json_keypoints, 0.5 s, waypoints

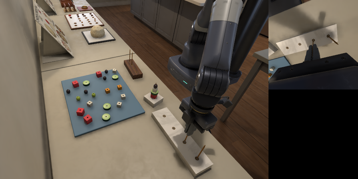R 372 342 103, 0 0 -100, 0 100 0, 3. Base. Camera 714 554 590, -35 -66 -66, -90 43 5
{"arm": {"points": [372.8, 342.7, 222.5, 372.4, 331.0, 102.5, 372.5, 353.9, 102.5]}, "base": [0.0, 0.0, 0.000]}

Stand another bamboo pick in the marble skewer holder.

{"arm": {"points": [373.2, 342.5, 216.1, 373.1, 332.0, 96.1, 373.1, 352.9, 96.1]}, "base": [0.1, 0.2, 0.001]}
